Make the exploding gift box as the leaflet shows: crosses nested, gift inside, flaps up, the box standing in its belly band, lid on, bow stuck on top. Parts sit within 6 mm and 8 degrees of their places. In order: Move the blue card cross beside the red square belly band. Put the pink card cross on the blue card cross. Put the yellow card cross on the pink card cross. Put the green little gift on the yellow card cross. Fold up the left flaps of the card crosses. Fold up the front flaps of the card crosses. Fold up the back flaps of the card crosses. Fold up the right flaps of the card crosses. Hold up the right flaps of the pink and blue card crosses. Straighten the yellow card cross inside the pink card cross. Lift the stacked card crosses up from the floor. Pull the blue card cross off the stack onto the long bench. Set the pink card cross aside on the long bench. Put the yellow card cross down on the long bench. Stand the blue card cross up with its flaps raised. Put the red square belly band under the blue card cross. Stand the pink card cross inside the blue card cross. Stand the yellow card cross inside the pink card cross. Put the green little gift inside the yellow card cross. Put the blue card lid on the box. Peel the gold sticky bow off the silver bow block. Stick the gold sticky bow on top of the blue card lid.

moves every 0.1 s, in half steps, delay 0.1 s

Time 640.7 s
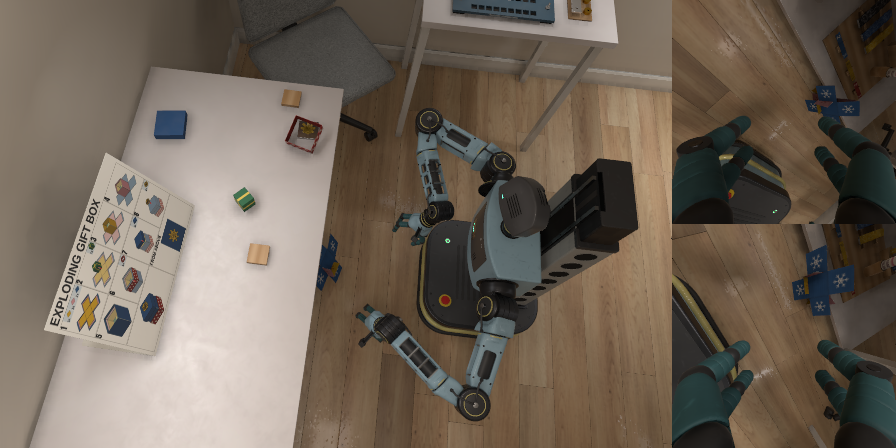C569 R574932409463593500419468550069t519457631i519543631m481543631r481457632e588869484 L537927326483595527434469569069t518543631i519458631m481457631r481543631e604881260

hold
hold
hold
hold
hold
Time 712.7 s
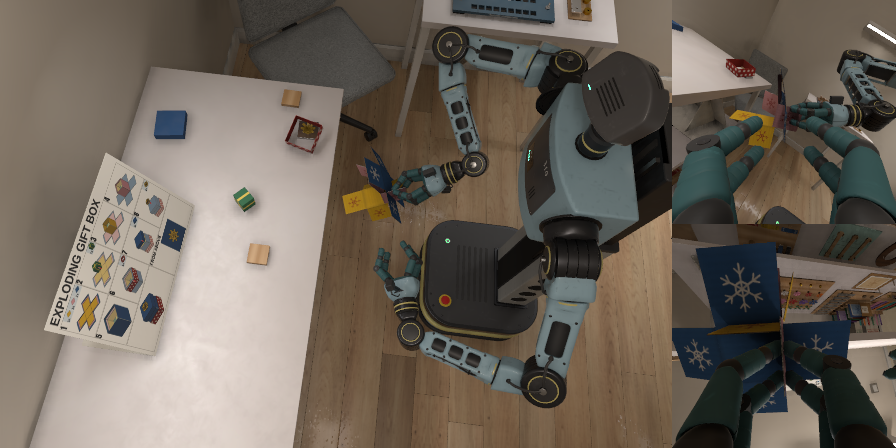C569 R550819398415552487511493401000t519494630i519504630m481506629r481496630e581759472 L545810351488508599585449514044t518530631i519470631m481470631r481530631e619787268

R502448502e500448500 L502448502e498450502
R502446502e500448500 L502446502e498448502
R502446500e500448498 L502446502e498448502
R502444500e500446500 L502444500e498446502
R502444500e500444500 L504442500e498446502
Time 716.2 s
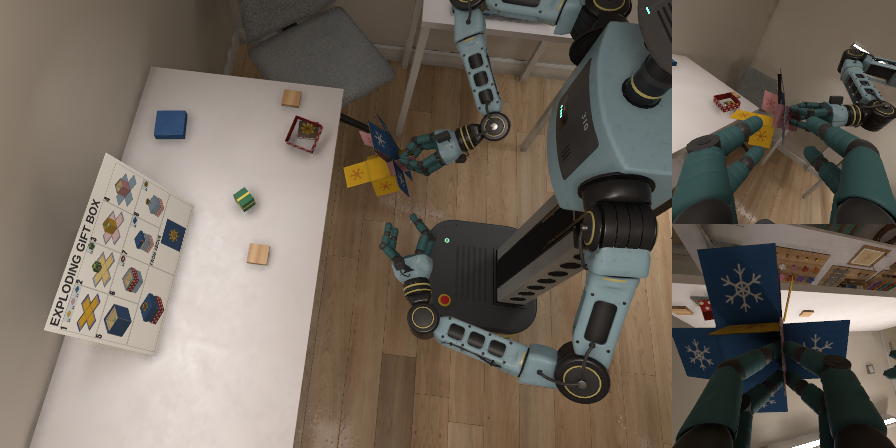C569 R550776398415552487511492401000t518494630i519504630m481506629r481496630e580714472 L544767351488508599585449514044t518530631i519470631m481470631r481530631e618742269

B503500500
B503499500
B504499500
B504499500
B504499500
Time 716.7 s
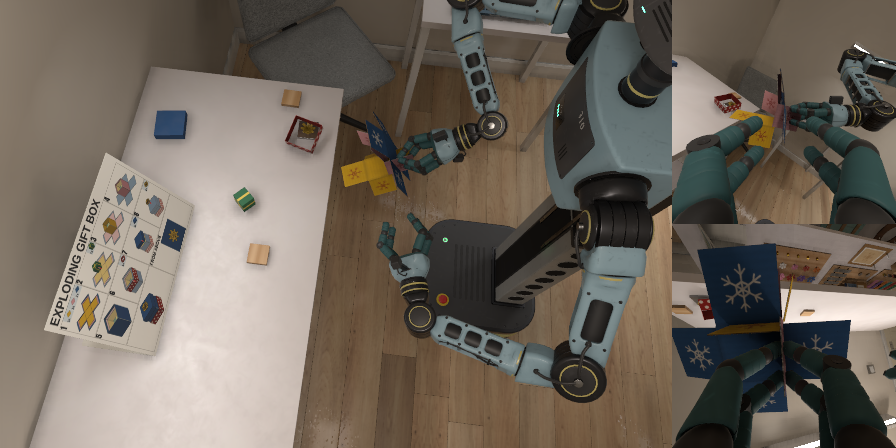C569 R548776399415551487511492401000t518494630i519504630m481506629r481496630e579714472 L542767351488508599585449514044t518530631i519470631m481470631r481530631e617742270

B504499500
B505499500
B505499500
B505499500
B505499500
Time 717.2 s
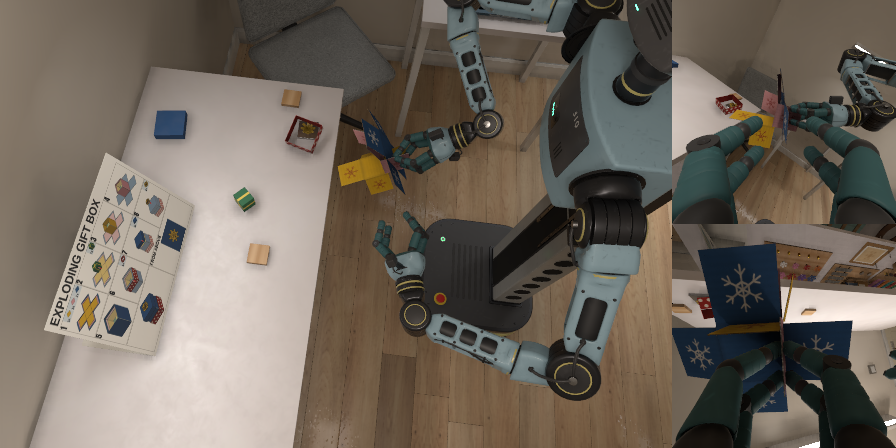C569 R546776400415552487511492401000t518494630i519504630m481506629r481496630e576714473 L540767352488508599585449514044t518530631i519470631m481470631r481530631e614742271

B505499500
B506499500
B506499500
B506499500
B505499500
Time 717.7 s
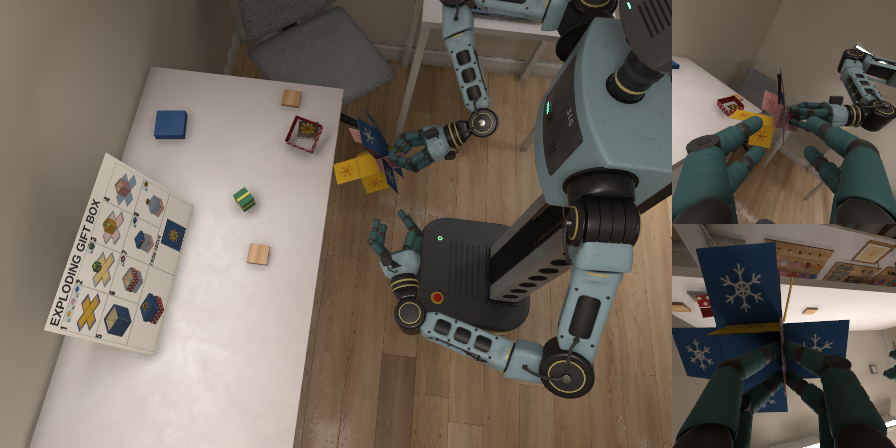C569 R543776401415552487511492401000t518494630i519504630m481506629r481496630e574714474 L537767353488508599585449514044t518530631i519470631m481470631r481530631e612742272

Rt501519490i500471480m500473482 B505498500
B505498500
B506499500
B506499500
B505499500
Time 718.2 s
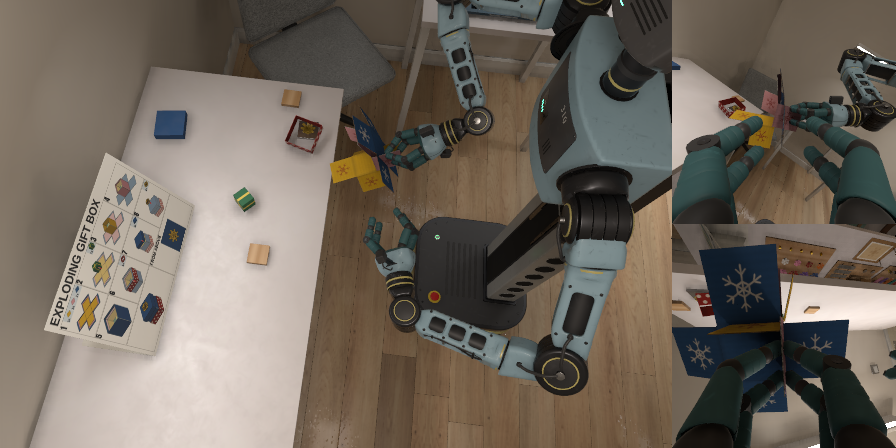C569 R540776402415551487511492401000t519494630i519505630m481507629r481496630e571714475 L534767354488508599585449514044t518530631i519470631m481470631r481530631e609742273

R502500500 B505499500
B505499500
B505499500
B504499500
B504499499
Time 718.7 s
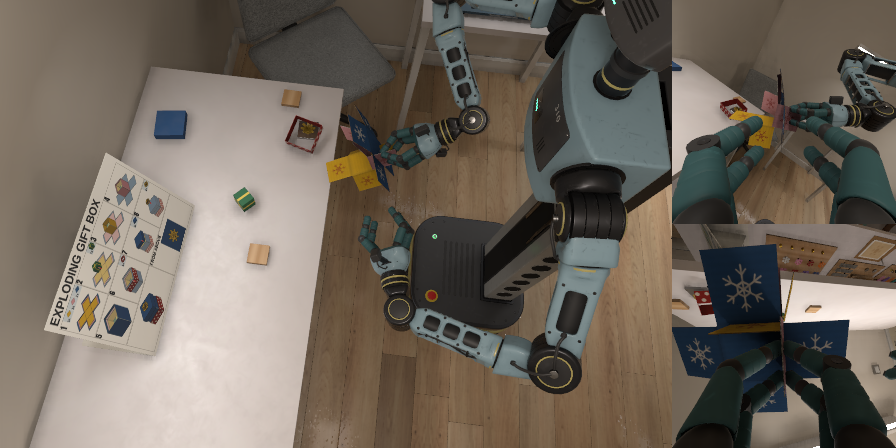C569 R538776403415551487511492401000t519494630i519505630m481507629r481496630e568714476 L532767355488508599585449514044t518530631i519470631m481470631r481530631e606742273

B504499500
B504499500
B503499500
B503500500
hold
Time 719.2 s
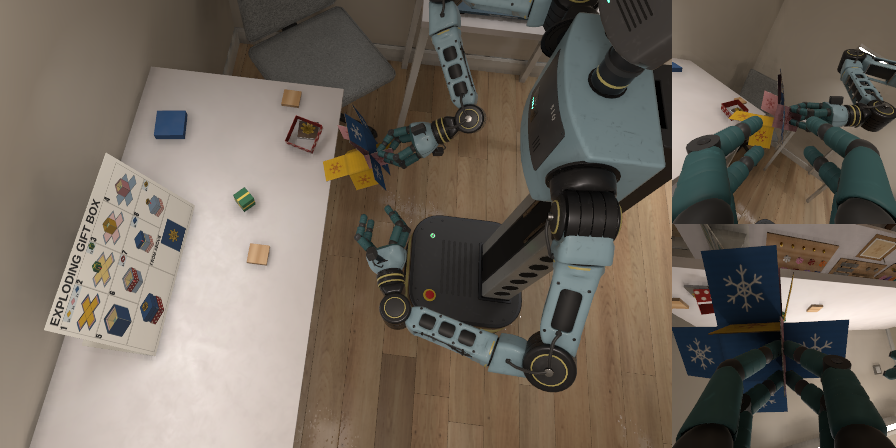C569 R536776403415552487511492401000t519494630i519505630m481507629r481496630e567714477 L530767356488508599585449514044t518530631i519470631m481470631r481530631e604742274

B502499500
B502499500
hold
B501500500
hold
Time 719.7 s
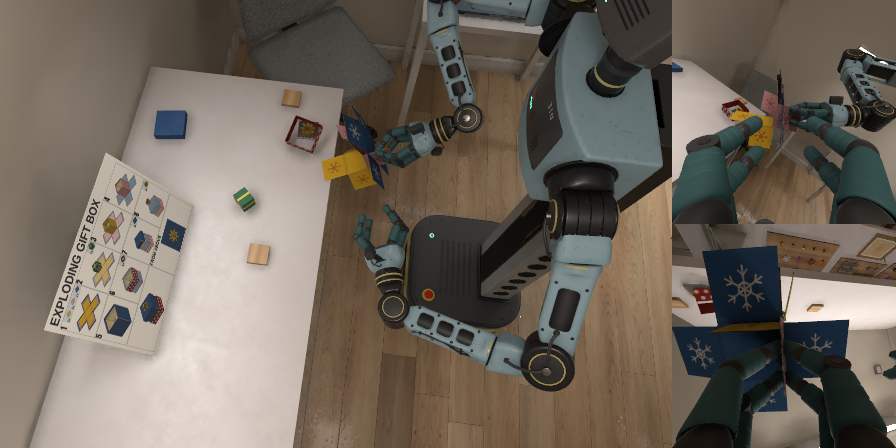C569 R535776404415552487511492401000t519494630i519505630m481507629r481496630e565714477 L529767356488508599585449514044t518530631i519470631m481470631r481530631e604742275

hold
hold
B501500500
hold
B501500500
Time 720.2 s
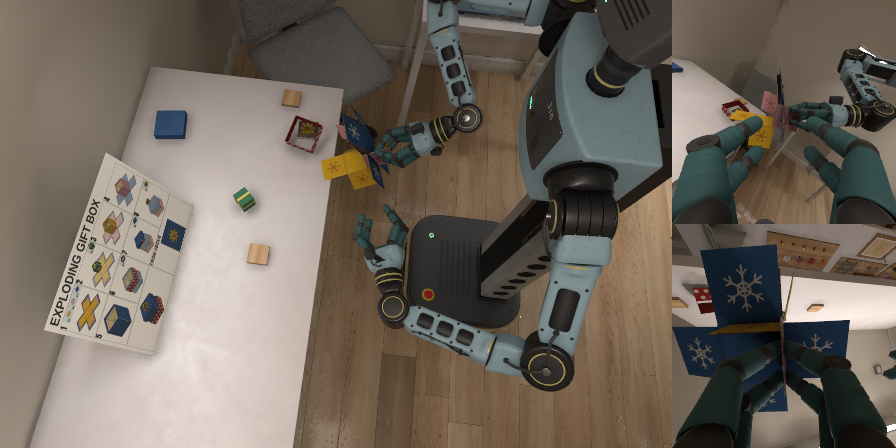C569 R535776404415551487511492401000t519494630i519505630m481507629r481496630e565714477 L529767356488508599585449514044t518530631i519470631m481470631r481530631e603742275

B502500500
hold
B502499500
B503499500
B503499500
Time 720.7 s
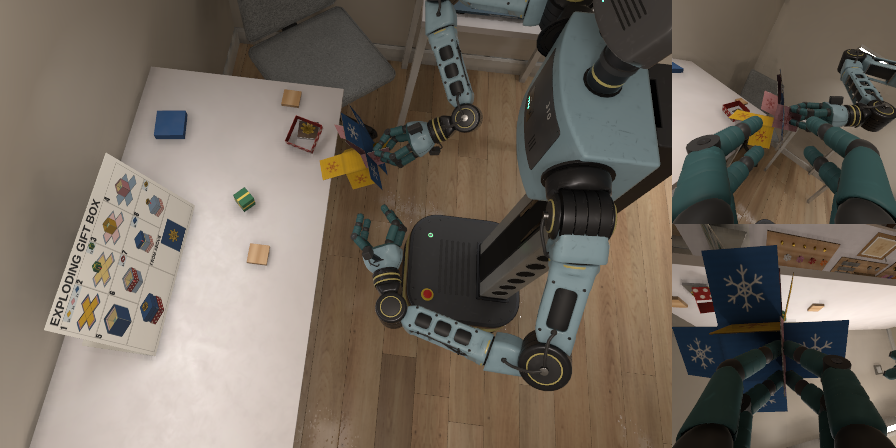C569 R534776404415552487511493401000t519494630i519505630m481507629r481496630e564714477 L528767356488508599585449514044t518530631i519470631m481470631r481530631e602742275

B503499500
B503499500
B504499500
Rt500519489 B504499499
B505499500
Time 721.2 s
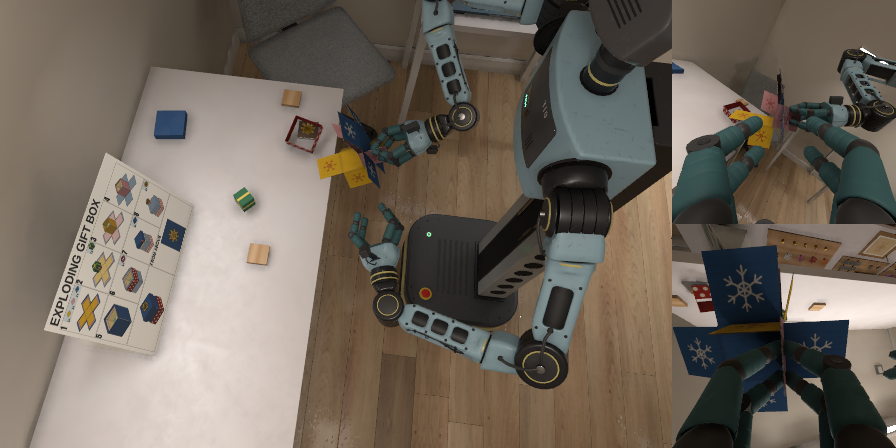C569 R532776405415551487511493401000t519494630i519505630m481507629r481496630e563714478 L526767357488508599585449514044t518530631i519470631m481470631r481530631e601742276

B505499500
B505499500
B505499500
B505499500
B505499500
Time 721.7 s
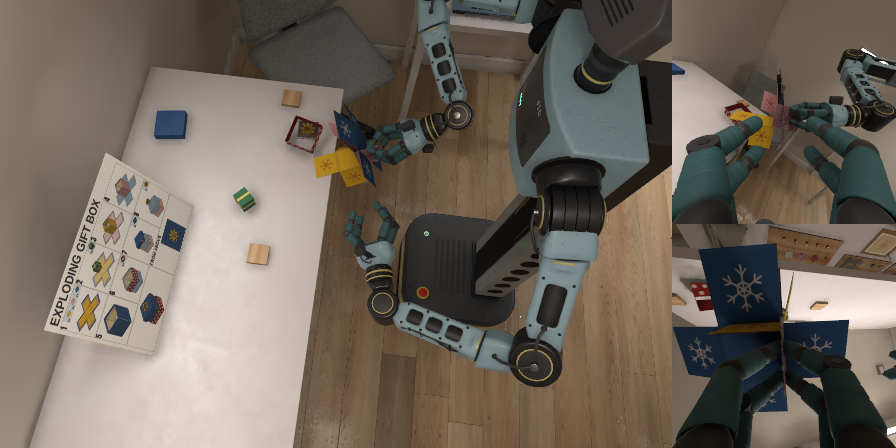C569 R529776406415552487511492401000t519494630i519505630m481507629r481496630e560714479 L523767358488508599585449514044t518530631i519470631m481470631r481530631e598742277

B505499500
B505499500
B505499500
B506499500
B506499500
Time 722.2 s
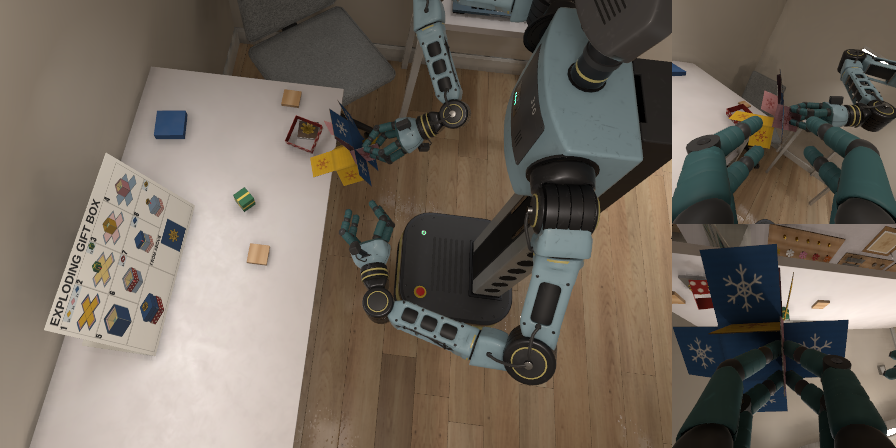C569 R527776407415552487511492401000t519494630i519505630m481507629r481496630e558714480 L521767359488508599585449514044t518530631i519470631m481470631r481530631e596742277

B506499500
B505498500
B505498500
B505499500
B506499500
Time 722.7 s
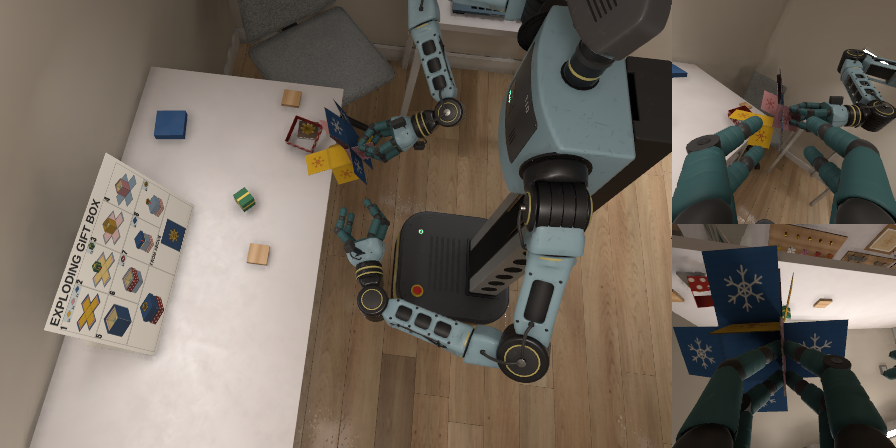C569 R524776408415551487511492401000t519494630i519505630m481507629r481496630e555714481 L518767360488508599585449514044t518530631i519470631m481470631r481530631e593742279

B505499500
B505499500
B505499499
B505499500
B504499500
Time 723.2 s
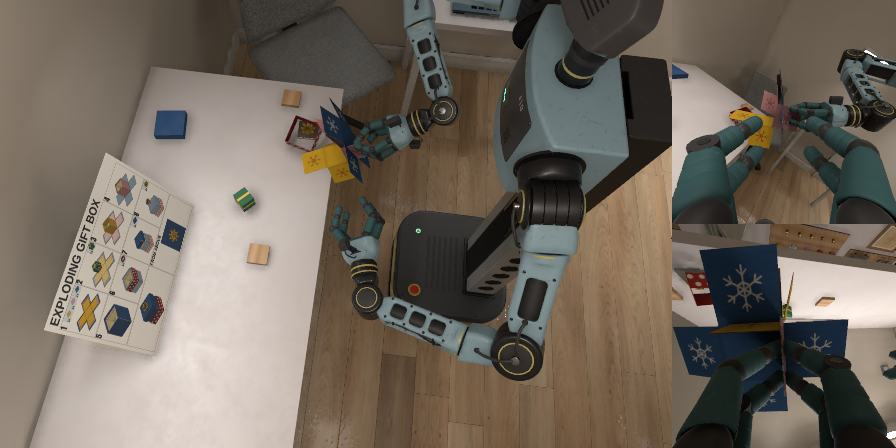C569 R521776409415552487510493401000t519494630i519505630m481507629r481496630e552714482 L515767361489508599585449514044t518530631i519470631m481470631r481530631e590742279

B504499500
B504499500
B503499500
B503500500
B503500500
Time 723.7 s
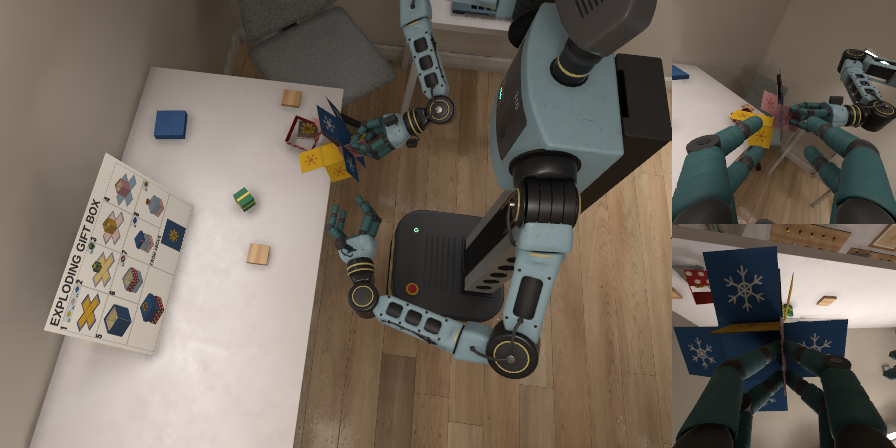C569 R520776409415552487510492401000t519494630i519505630m481507629r481496630e550714482 L514767362488508599585449514044t518530631i519470631m481470631r481530631e588742280

B503499500
hold
B502500500
hold
hold
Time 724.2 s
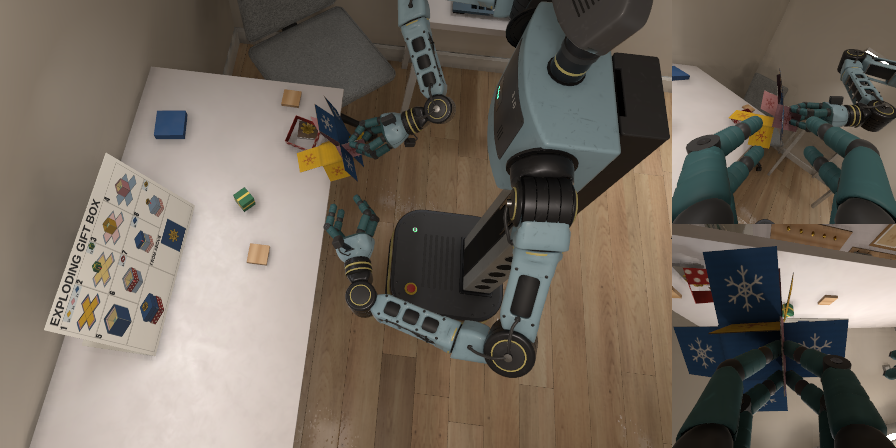C569 R518776410415551487510492401000t519494630i519505630m481507629r481496630e549714483 L512767362488508599585449514044t518530631i519470631m481470631r481530631e587742281

hold
hold
B501499500
B502499500
hold
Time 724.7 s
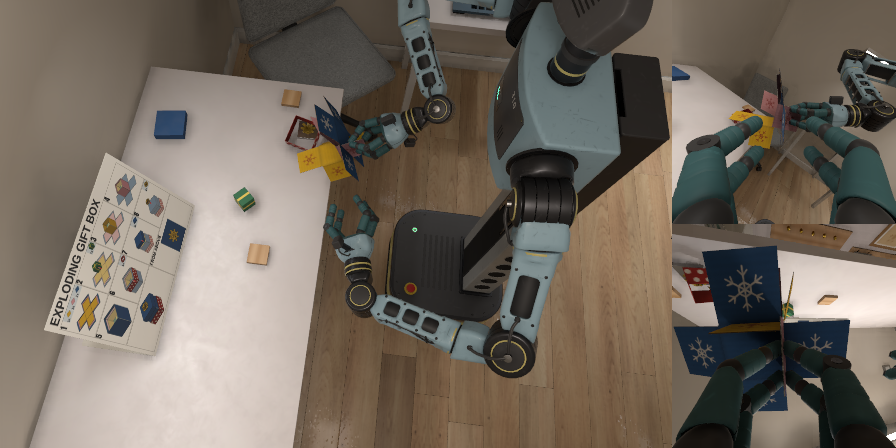C569 R518776410415551487511493401000t519494630i519505630m481507629r481496630e549714483 L512767362488508599585449514044t518530631i519470631m481470631r481530631e587742281

hold
hold
B501500500
B502500500
hold
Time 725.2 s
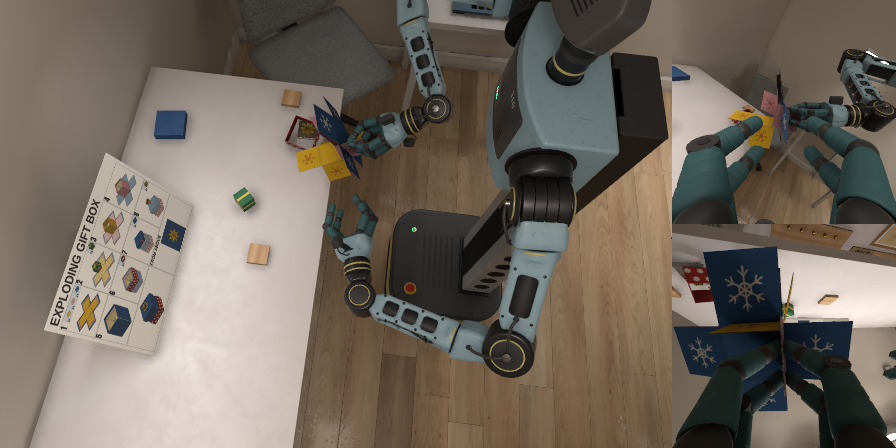C569 R518776410415551487510493401000t519494630i519505630m481507629r481496630e548714483 L512767362488508599585449514044t518530631i519470631m481470631r481530631e586742281

B502499500
B503499500
B503499500
B503500500
B503499500
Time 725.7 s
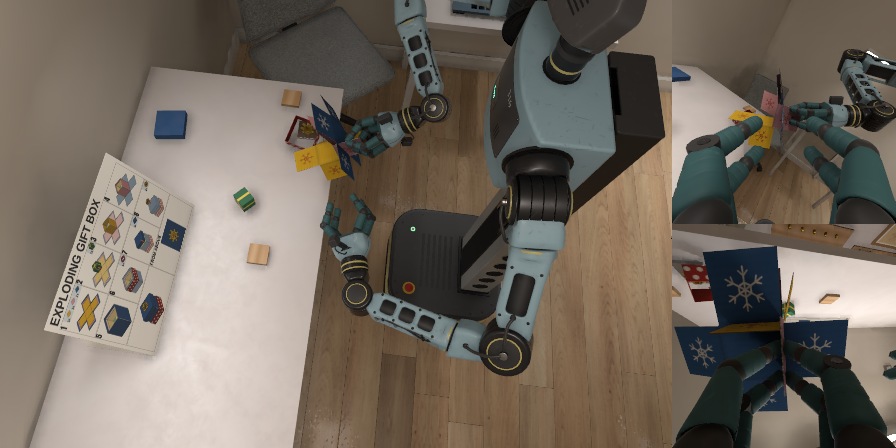C569 R516776411415552487510492401000t519494630i519505630m481507629r481496630e547714484 L510767363488508599585449514044t518530631i519470631m481470631r481530631e585742281

B504499500
B504499500
B504499500
B504499500
B505499500
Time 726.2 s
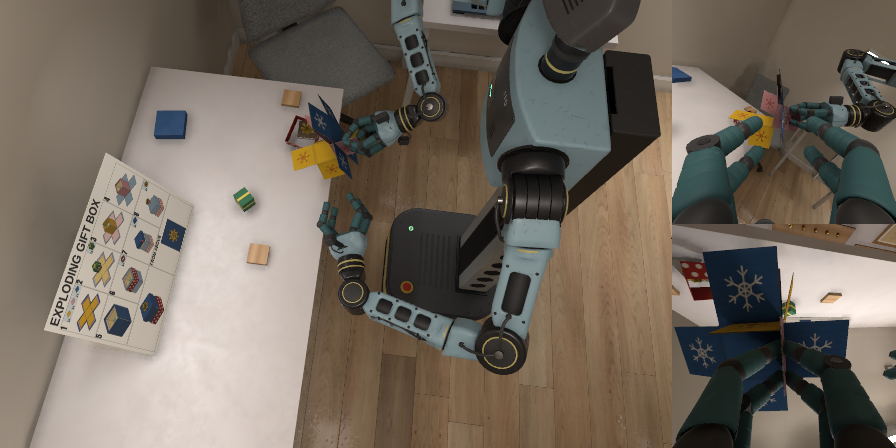C569 R514776411415552487510492401000t519494630i519505630m481507629r481496630e545714484 L508767364488508599585449514044t518530631i519470631m481470631r481530631e583742282

B505499500
Rt500520488m500473483 B505499500
B505499500
B506499500
B506499500
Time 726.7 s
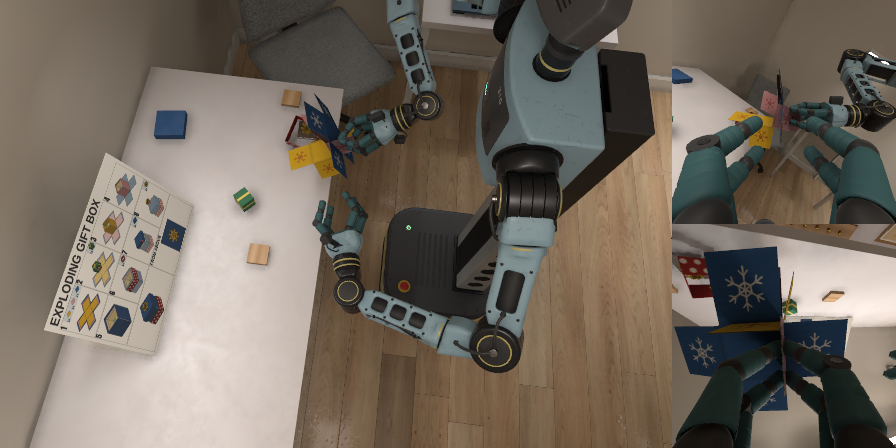C569 R512776412415552487510492401000t519494630i519505630m481507630r481496630e543714485 L506767365488508599585449514044t518530631i519470631m481470631r481530631e581742283

B505499499
B505499499
B506499500
B506498501
B505498500
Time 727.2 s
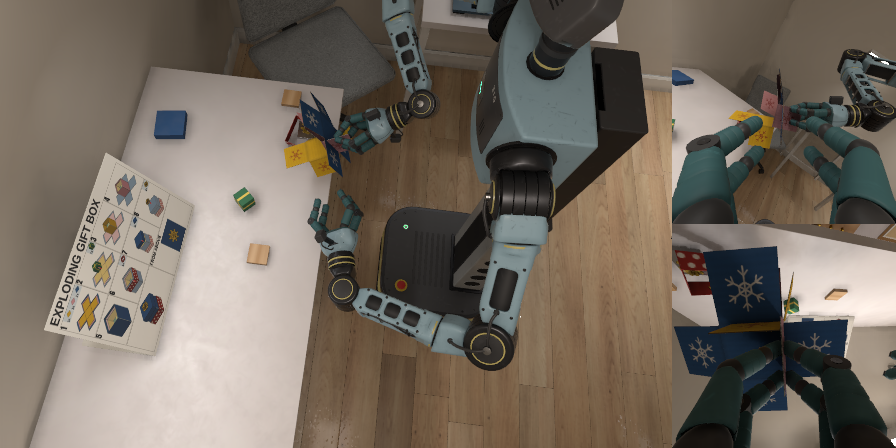C569 R509776413415551487510492401000t519494630i519505630m481507630r481496630e540714486 L503767366489508599585449514044t518530631i519470631m481470631r481530631e578742284

B505499500
B506499500
B506499500
B505499500
B504499500
